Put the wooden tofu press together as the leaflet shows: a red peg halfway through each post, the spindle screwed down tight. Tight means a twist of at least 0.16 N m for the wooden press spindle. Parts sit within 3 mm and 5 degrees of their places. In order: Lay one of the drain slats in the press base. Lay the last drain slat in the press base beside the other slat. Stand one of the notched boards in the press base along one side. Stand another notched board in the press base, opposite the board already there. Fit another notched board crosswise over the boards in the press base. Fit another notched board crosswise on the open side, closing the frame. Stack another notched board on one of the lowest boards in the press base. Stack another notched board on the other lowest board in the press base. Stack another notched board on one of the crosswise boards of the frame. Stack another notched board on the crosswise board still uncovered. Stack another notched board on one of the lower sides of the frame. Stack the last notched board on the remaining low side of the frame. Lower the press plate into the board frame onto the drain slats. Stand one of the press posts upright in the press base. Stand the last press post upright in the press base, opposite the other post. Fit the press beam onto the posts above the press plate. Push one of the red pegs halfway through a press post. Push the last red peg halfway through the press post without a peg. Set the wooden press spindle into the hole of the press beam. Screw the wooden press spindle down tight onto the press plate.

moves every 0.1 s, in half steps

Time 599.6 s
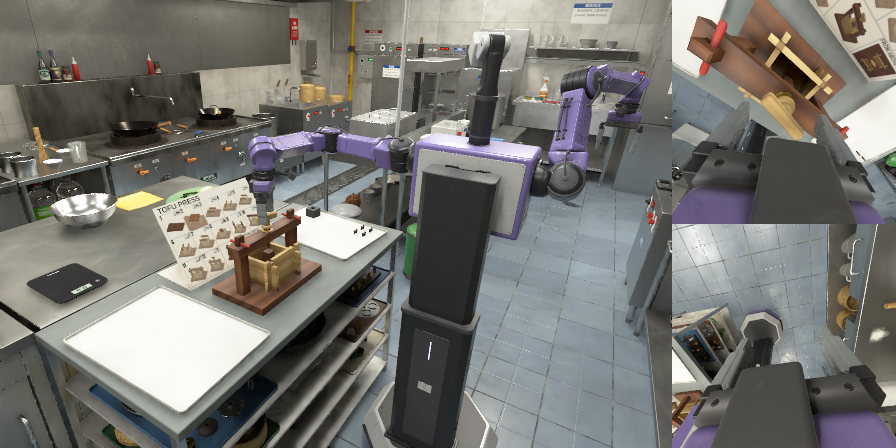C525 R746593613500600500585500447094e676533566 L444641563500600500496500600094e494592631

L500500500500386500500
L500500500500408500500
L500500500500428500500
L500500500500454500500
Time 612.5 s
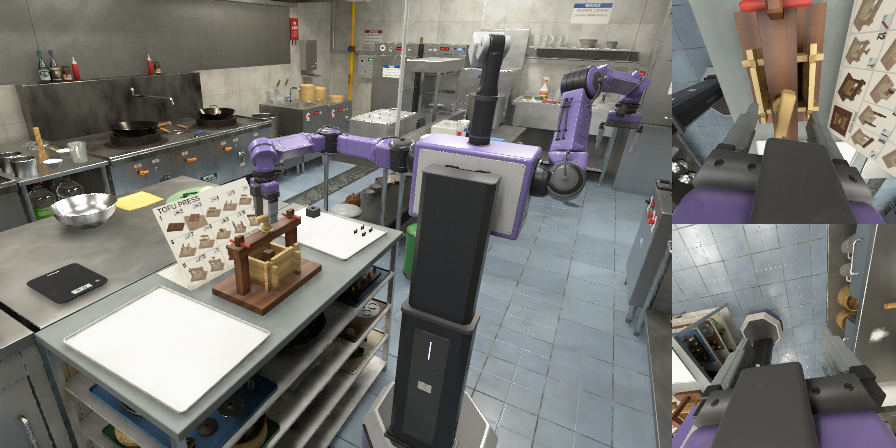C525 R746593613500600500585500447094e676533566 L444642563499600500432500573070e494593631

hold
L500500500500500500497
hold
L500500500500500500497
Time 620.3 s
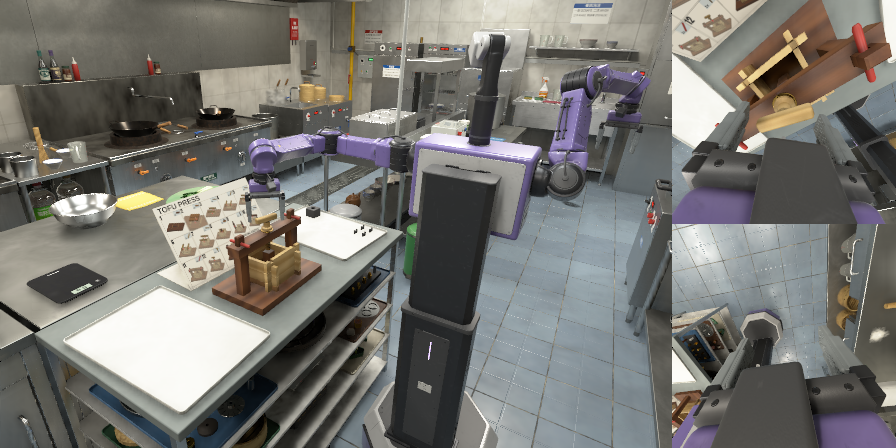C525 R746593613500600500585500447094e676533566 L444643564500600500595500531094e494594631

L503500499502364501500
L501500498502364501500
L501500498502362501500e499492497
L498500499500362500500
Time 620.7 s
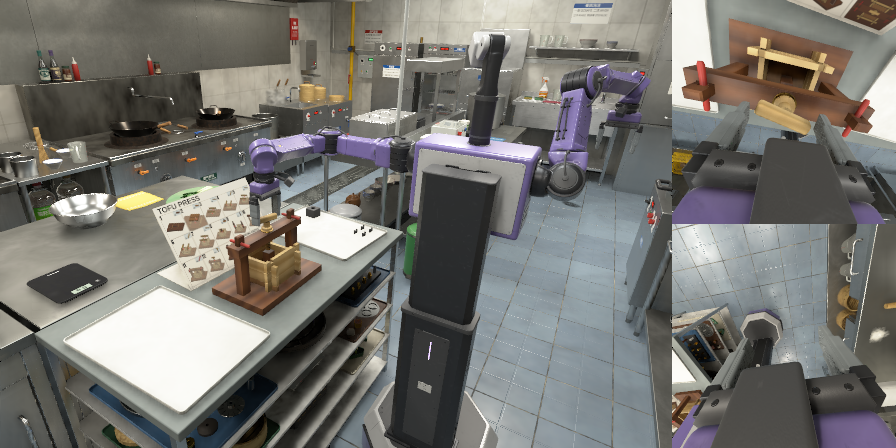C525 R746593613500600500585500447094e676533566 L444643563499600500541500591094e494594631

L500500500500362500500
L499500502500372500500
L499500502500384500500
L500500500500404500500
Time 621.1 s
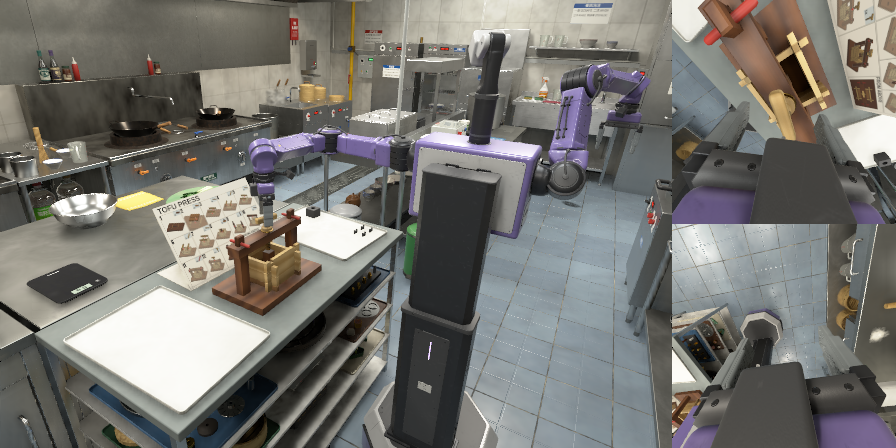C525 R746593613500600500585500447094e676532566 L444643563500600500463500593094e494593631

L500500500502424501500
L500498500502450501500
L500498500500474500500
L500500500500490500500
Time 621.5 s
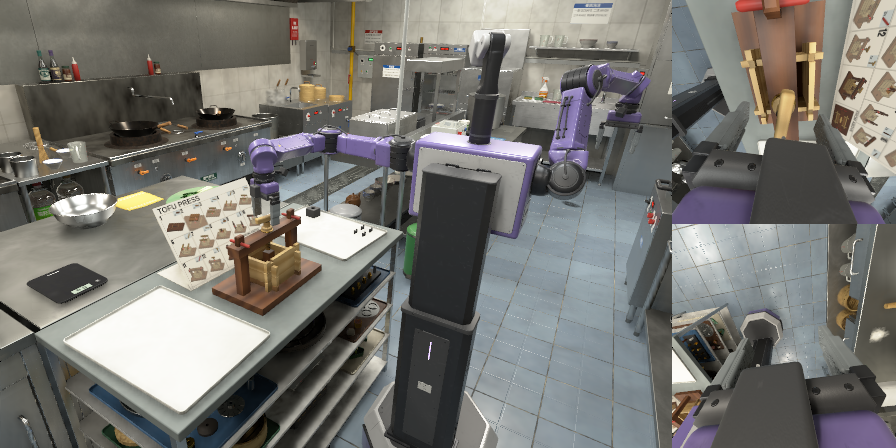C525 R746593613500600500585500447094e676532566 L444643563499600500432500574094e494593631

L500500500
L500500500500500500497
hold
L501500498500500500497
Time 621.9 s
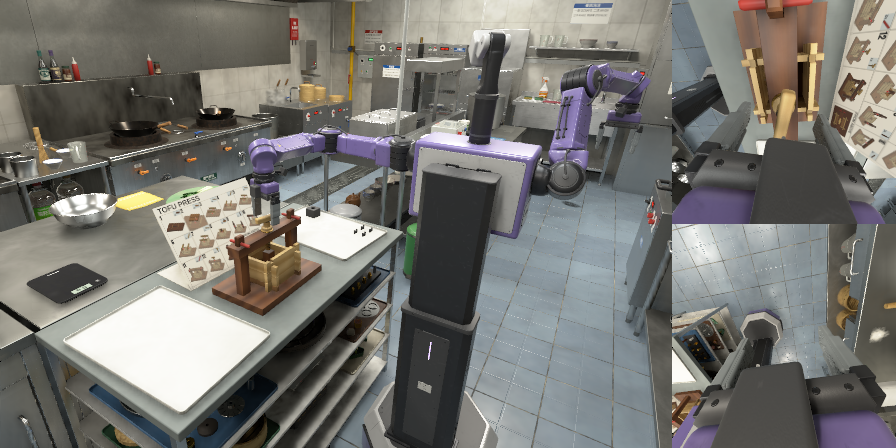C525 R746593613500600500585500447094e676532566 L444643563500600500431500573091e494593631

L500500500
L500500500500500500497
hold
L500500500500500500497
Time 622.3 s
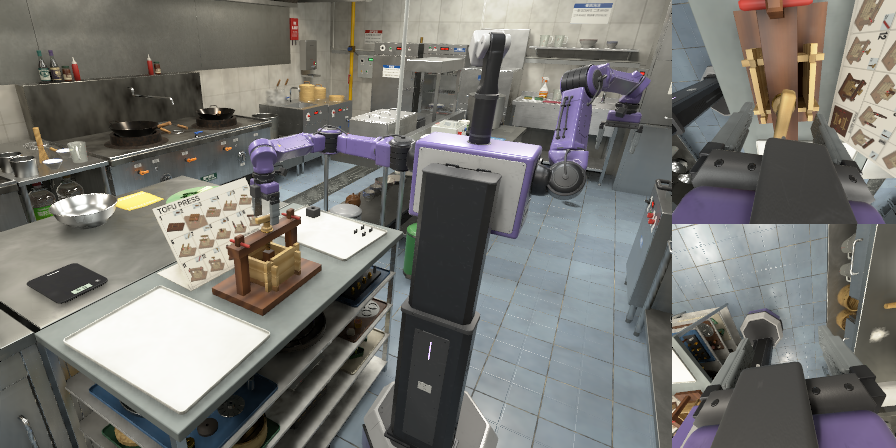C525 R746593613500600500585500447094e676532566 L444643563500600500431500573085e494593631

hold
L500500500500500500497
hold
L500500500500500500497
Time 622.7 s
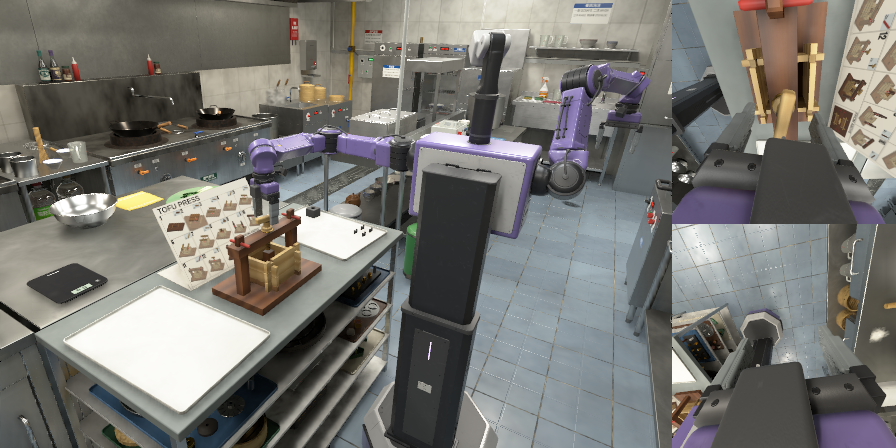C525 R746593613500600500585500447094e676532566 L444643563500600500431500573079e494593631

hold
L500500500500500500497
hold
L501498498500500500497
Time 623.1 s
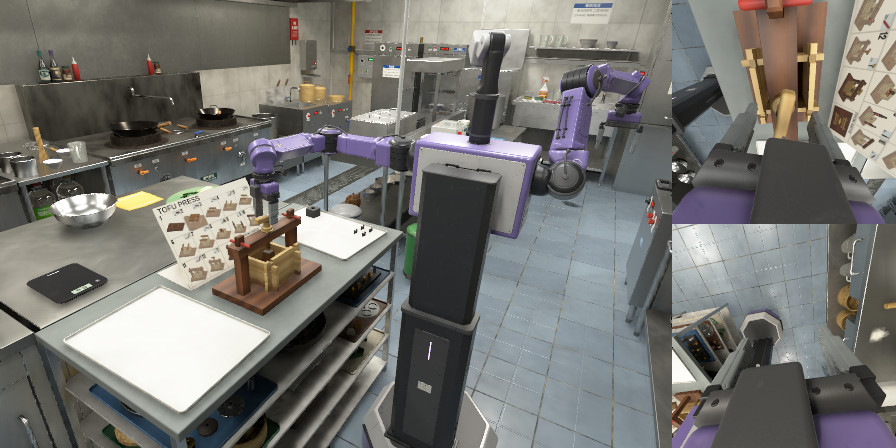C525 R746593613500600500585500447094e676532566 L444643563500600500431500573073e494593631

hold
L500498500500500500497
L500500500
L500500500500500500497
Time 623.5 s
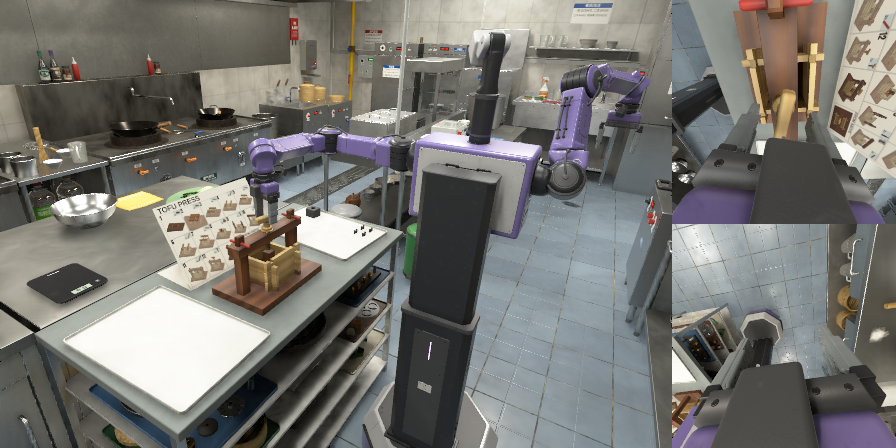C525 R746593613500600500585500447094e676532566 L444643563500600500431500573067e494593631

hold
L500500500500500500497
hold
L500500500500500500497
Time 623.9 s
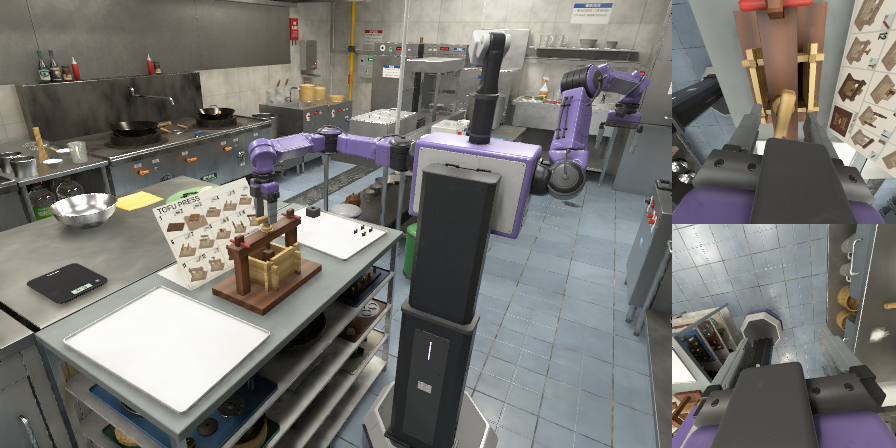C525 R746593613500600500585500447094e676532566 L444643563500600500431500573061e494593631

hold
L500500500500500500497
hold
L500500500500500500497
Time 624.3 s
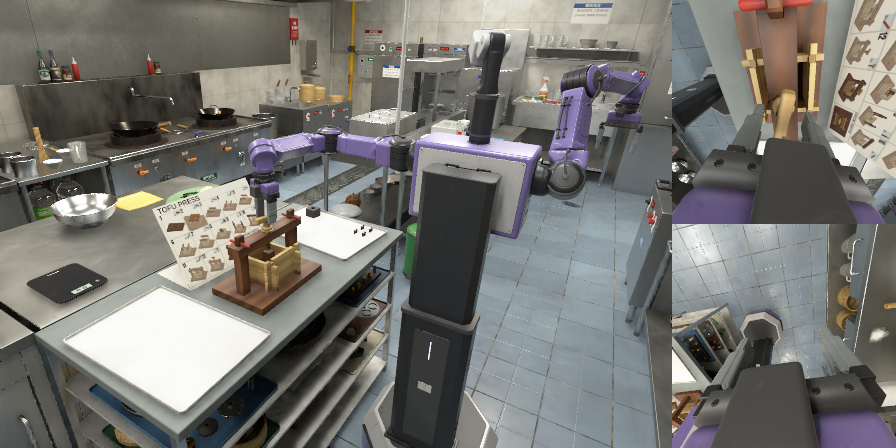C525 R746593613500600500585500447094e676532566 L444643563500600500431500573055e494593631

hold
L500500500500500500497
hold
L500500500500500500497
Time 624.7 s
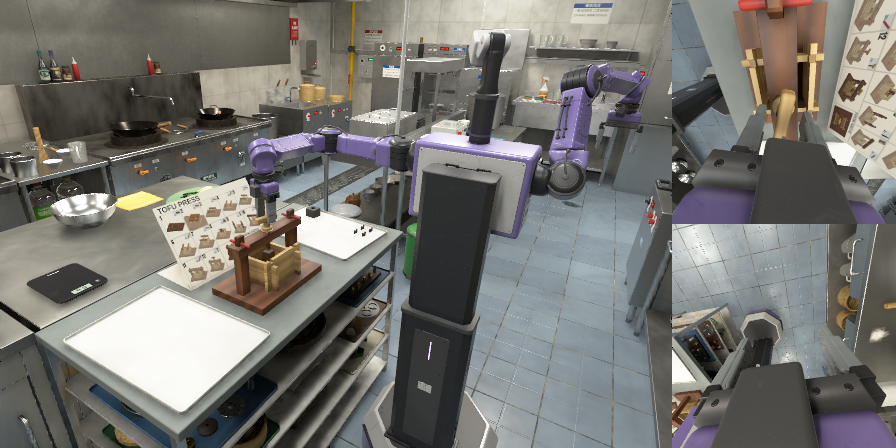C525 R746593613500600500585500447094e676532566 L444643563500600500431500573049e494593631

hold
L500500500500500500497
hold
L501500498500500500497
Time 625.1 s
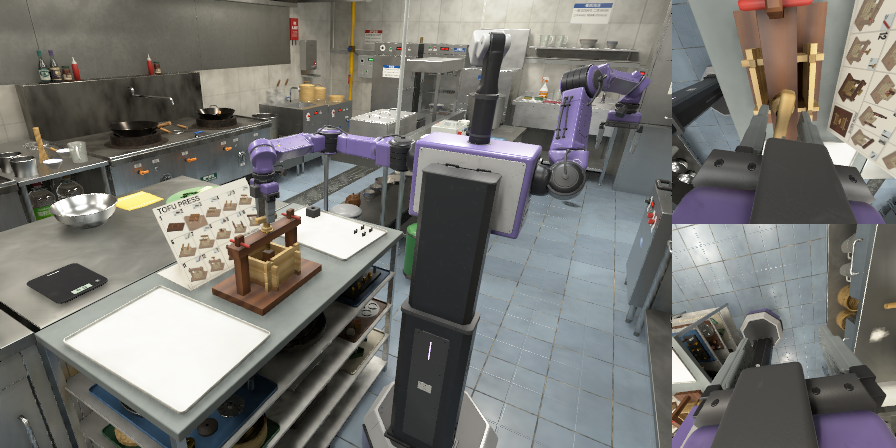C525 R746593613500600500585500447094e676532566 L444643563500600500431500573043e494593631

hold
L501498498500500500497
L500498500
L500498500500500500497
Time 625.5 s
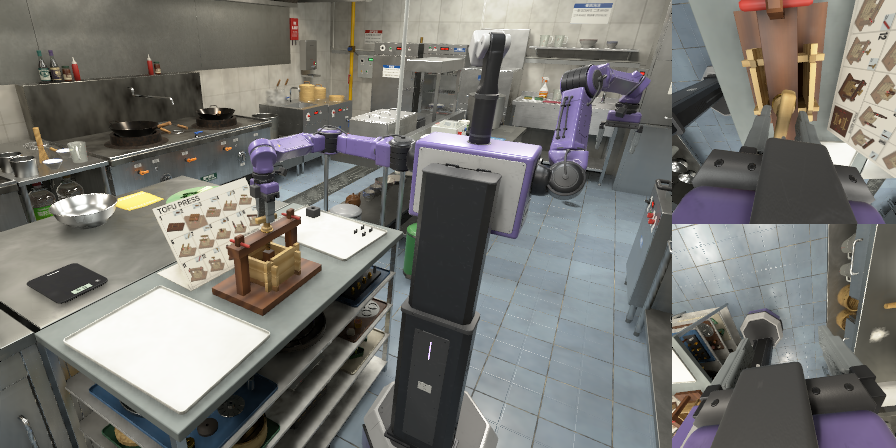C525 R746593613500600500585500447094e676532566 L444643563500600500431500573037e494593631

hold
L500500500500500500497
hold
L500500500500500500497
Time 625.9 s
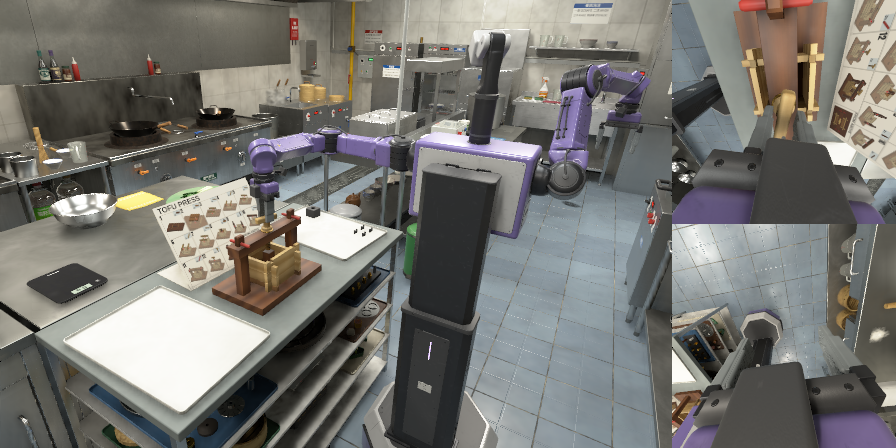C525 R746593613500600500585500447094e676532566 L444643563500600500431500573031e494593631

hold
L500500500500500500497
hold
L500500500500500500497
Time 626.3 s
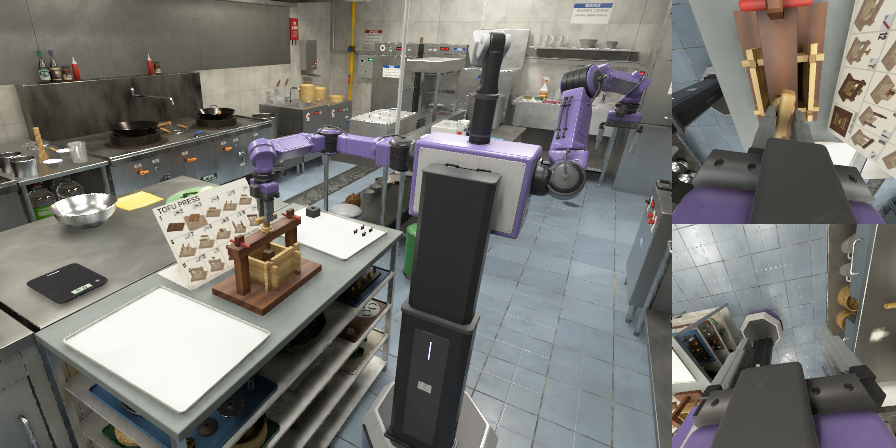C525 R746593613500600500585500447094e676532566 L444643563500600500431500573025e494593631

hold
L500500500500500500497
hold
L502500501500512500497
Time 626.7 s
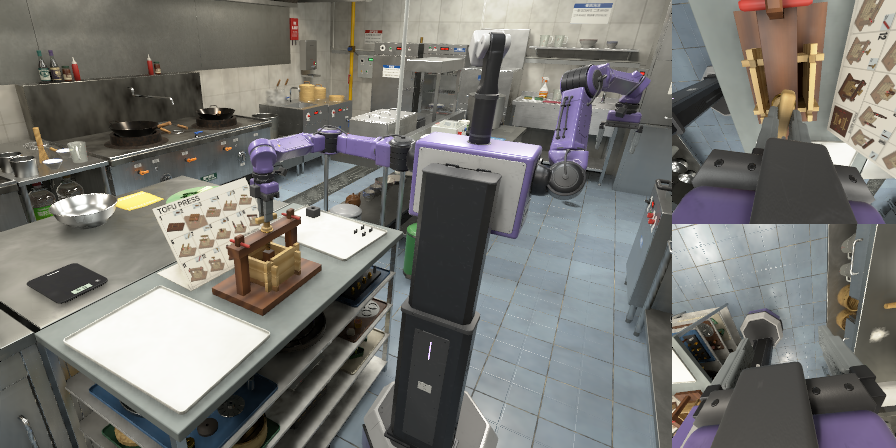C525 R746593613500600500585500447094e676532566 L444643563500600500431500573019e494593631

L502500501500530500500
L502500501500556500497
L500500500500582500500
L500500500500600500500
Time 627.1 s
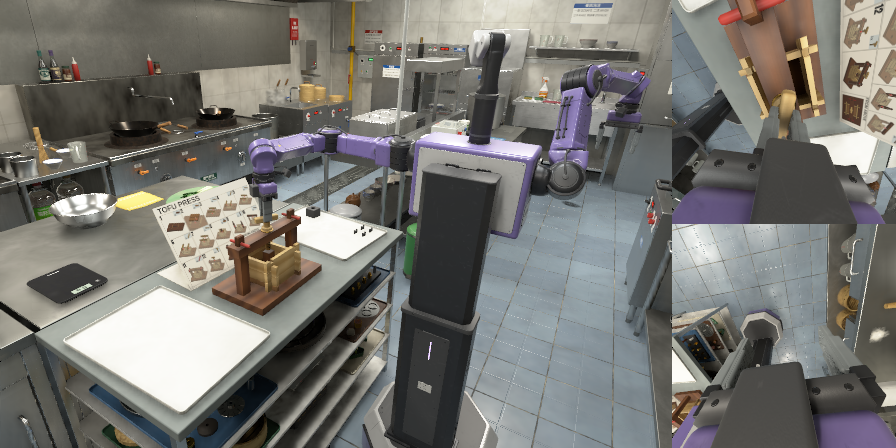C525 R746593613500600500585500447094e676532566 L444643563499600500455500589017e494593631

L501502498500610500500
L501502498500616500500
L501502498500618500500
L501502498498618499500
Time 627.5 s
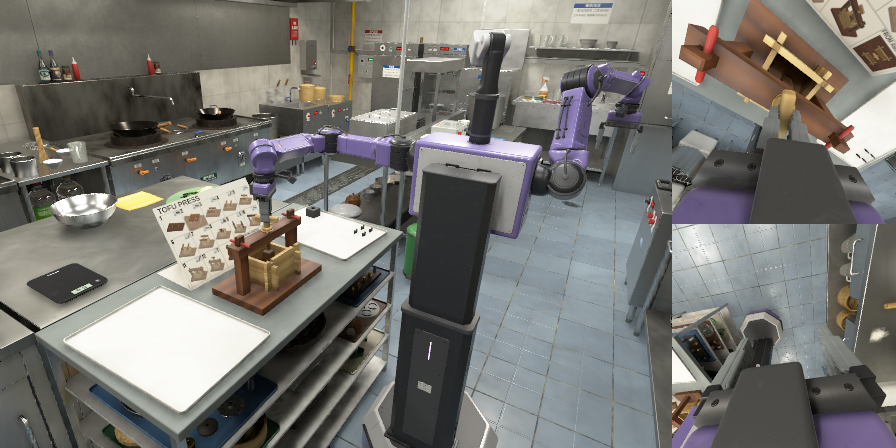C525 R747593613500600500585500447094e676532566 L444643563499600500522500597017e494593631

L500502500498618499500
L500502500498618499500
L501502498500618500500
L501502498500618500500
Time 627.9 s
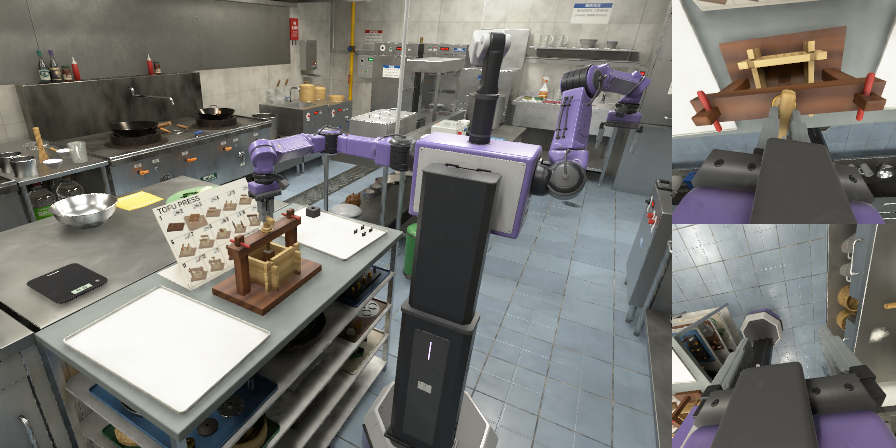C525 R746593613500600500585500447094e676532566 L444643564500600500581500558017e494593631

L501502498500618500500
L500502500498612499500
L498502499498600499500
L498502499498582499500
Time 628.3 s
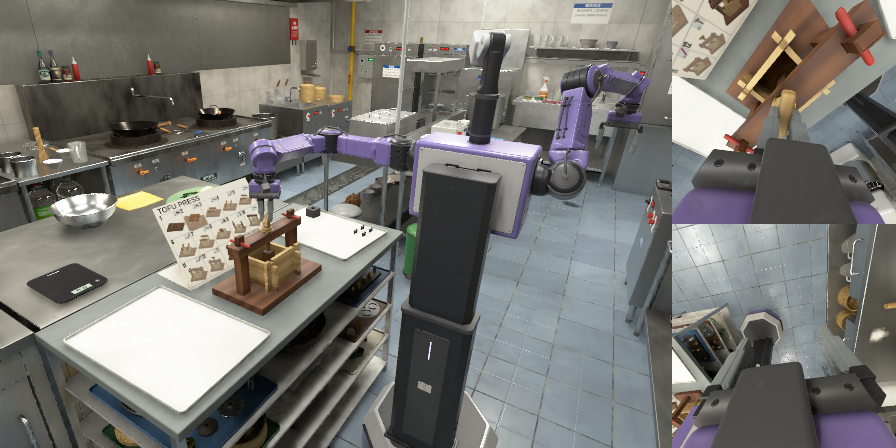C525 R746593613500600500585500447094e676532566 L444643564500600500600500494017e494593631

L499502497500564500500
L499500497500544500500
L499500497500524500500
hold
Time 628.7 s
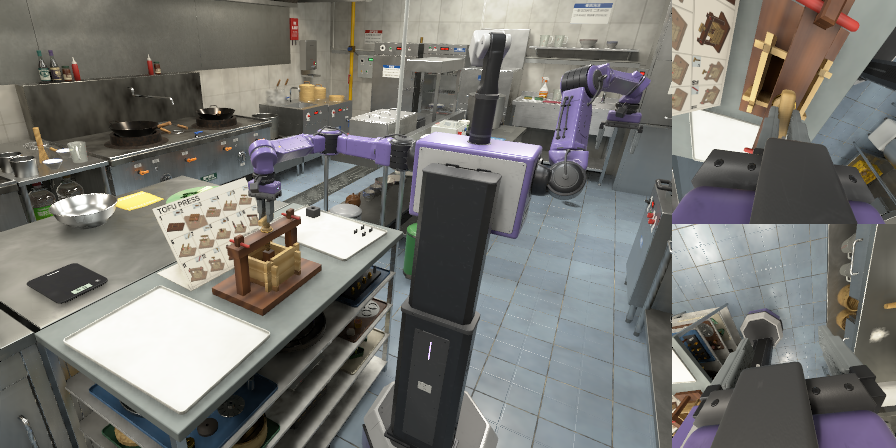C525 R747593613500600500585500447094e676532566 L445643564500600500594500465017e494594631

hold
hold
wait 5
L500500500500500500540
L500500500500500500540
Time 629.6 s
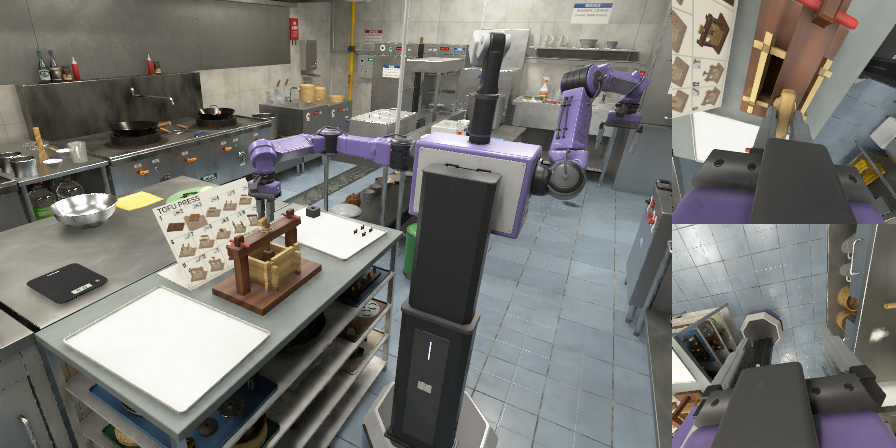C525 R746593613500600500585500447094e676532566 L444643564500600500593500463038e494594631

L500500500500500500540
L500500500500500500537
hold
hold
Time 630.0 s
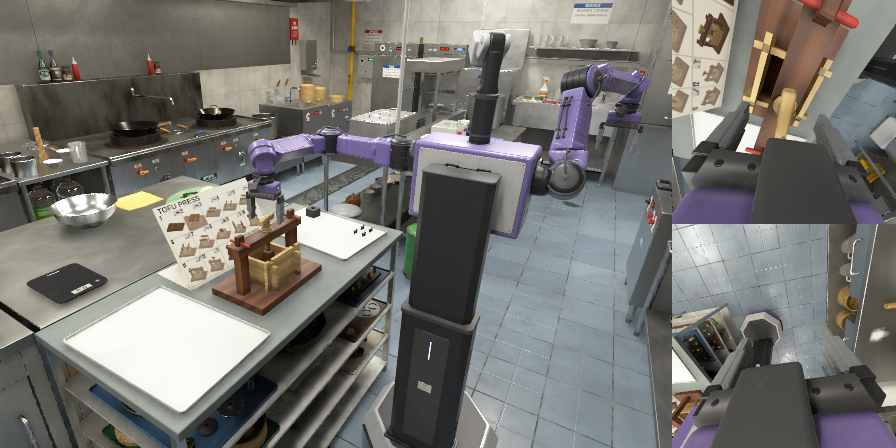C525 R746593613500600500585500447094e676532566 L444644564500600500593500463094e494594631

L501500498500498500500
L501500498500480500500
L500500500500454500500
L500500500500422500500
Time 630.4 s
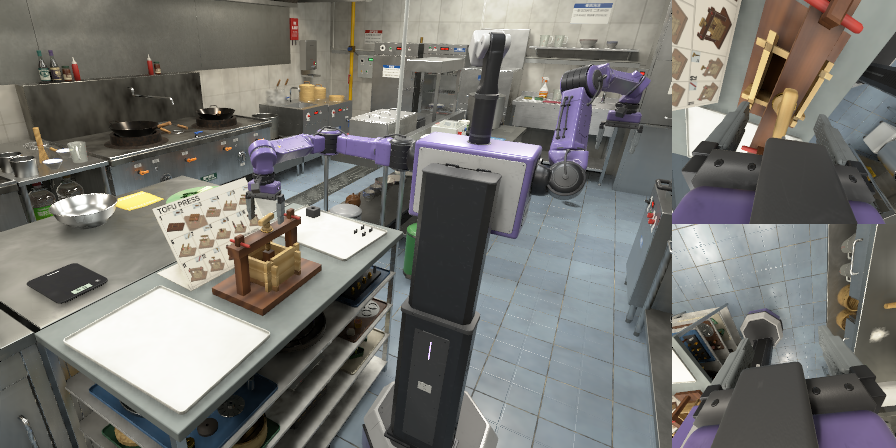C525 R746593613500600500585500447094e676532566 L444644563500600500596500473094e494594631

L500500500500396500500
L500500500500378500500
L500500500500368500500
L499500502500364500500
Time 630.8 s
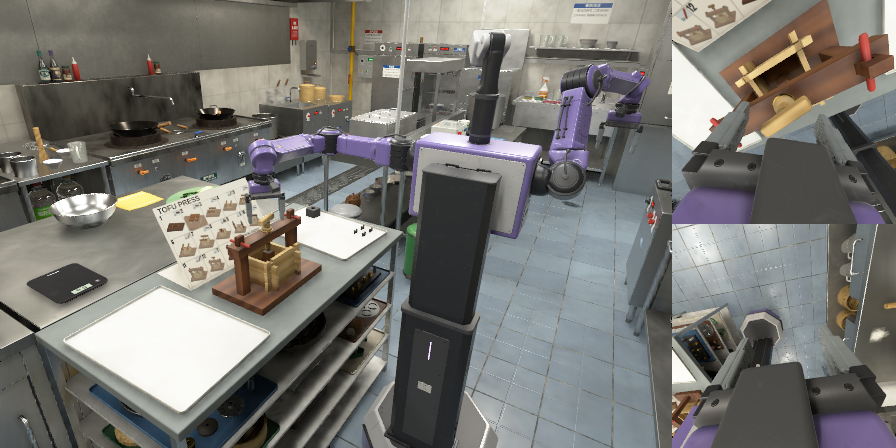C525 R746593613500600500585500447094e676532566 L444644564500600500595500531094e494593631

L501500503500364500500
L501500503500364500500
L500500500500364500500
L501500498500364500500
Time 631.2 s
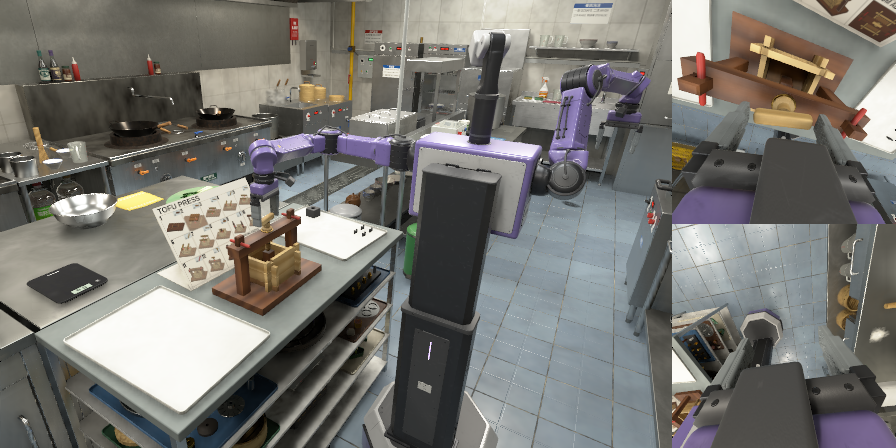C525 R746593613500600500585500447094e676532566 L444644564500600500531500595094e494593631

L501500498500362500500
L501500498502362501500
L500498500502364501500
L500500500500376500500
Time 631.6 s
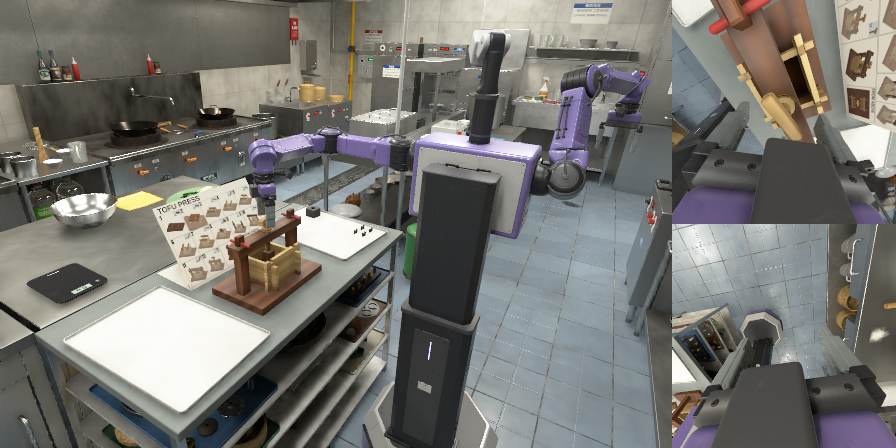C525 R746593613500600500585500447094e676532566 L444644563499600500450500587094e494593631

L500500500500390500500
L500500500500412500500
L500500500500434500500
L500500500500460500500
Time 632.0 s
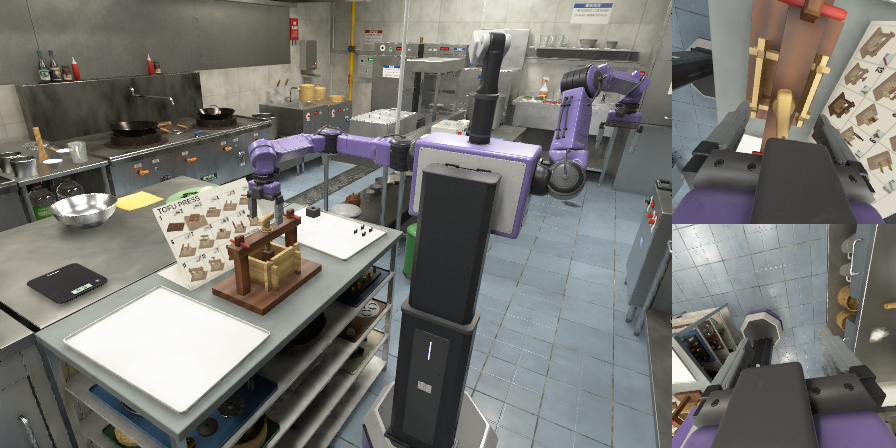C525 R746593613500600500585500447094e676532566 L444644563500600500411500545094e494593631

hold
hold
L500498500500500500497
hold
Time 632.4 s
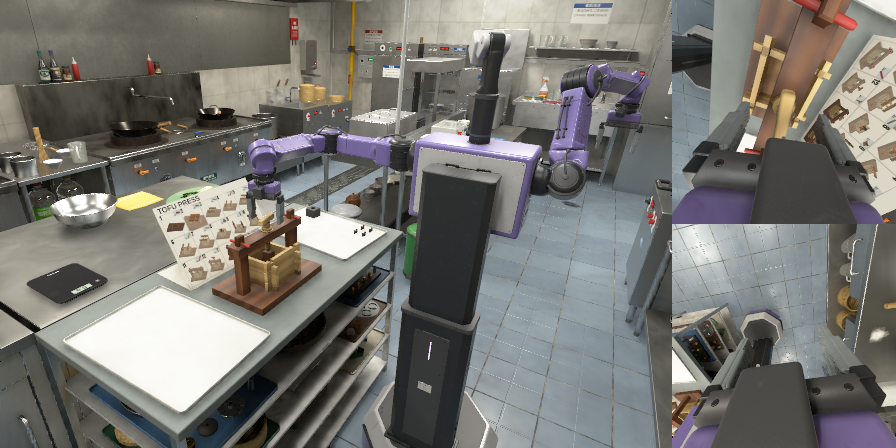C525 R746593613500600500585500447094e676532566 L444644563500600500407500537091e494593631

L500500500500500500497
hold
L501500498500500500497
hold
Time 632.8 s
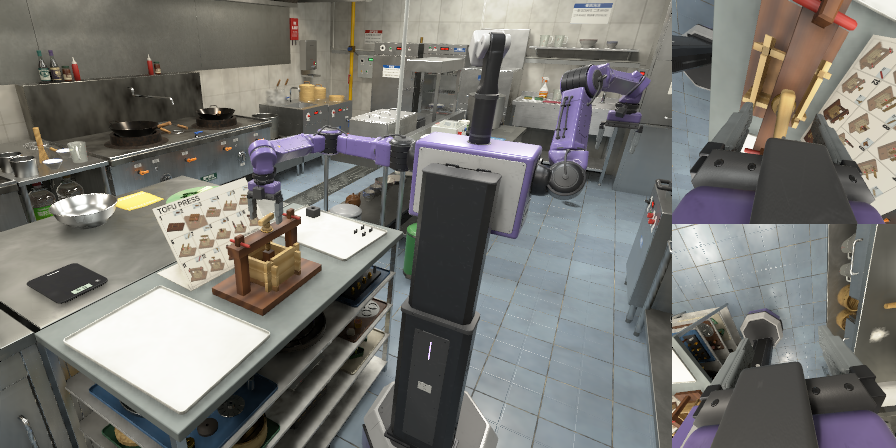C525 R746593613500600500585500447094e676532566 L444644563500600500407500537085e494593631

L500500500500500500497
L500500500
L500500500500500500497
hold
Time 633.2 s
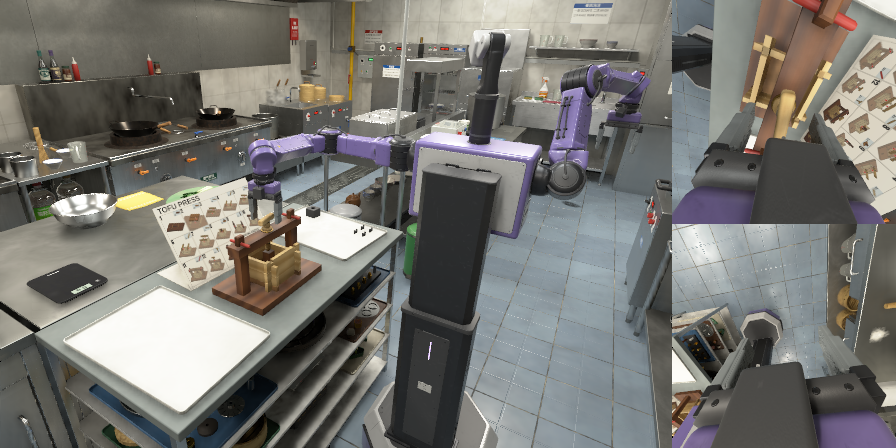C525 R746593613500600500585500447094e676532566 L444644563500600500407500537079e494593631

L500500500500500500497
hold
L500500500500500500497
hold
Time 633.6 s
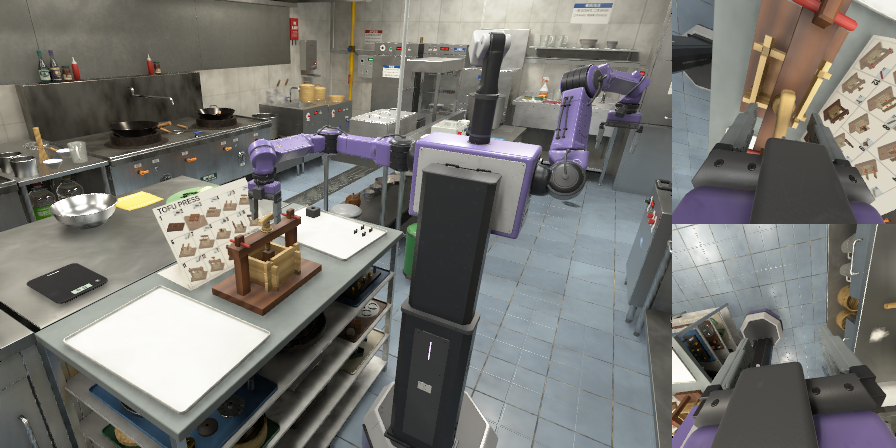C525 R746593613500600500585500447094e676532566 L444644563500600500407500537073e494593631

L500498500500500500497
hold
L500500500500500500497
hold
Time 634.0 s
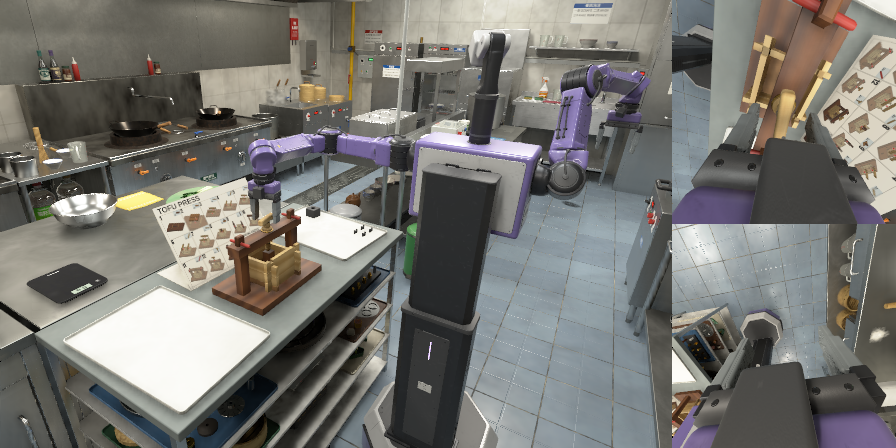C525 R746593613500600500585500447094e676532566 L444644563500600500407500537067e494593631

L500500500500500500497
hold
L500500500500500500497
hold
